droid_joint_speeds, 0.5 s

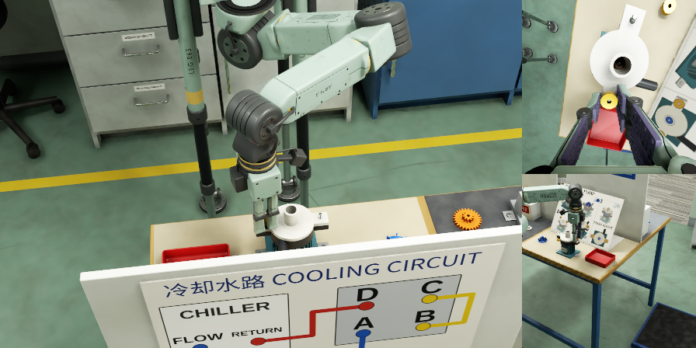R joints -49 113 79 101 65 95 -157, 696 -53 120, 0 0 -100, 98 19 0, 23. Torso joints 556. Camera 1504 -140 1115, -67 8 -73, 17 98 -5

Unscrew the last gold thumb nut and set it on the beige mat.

[0.01, -0.04, -0.03, 0.00, 0.03, 0.04, 0.31, 0.68, 0.000]
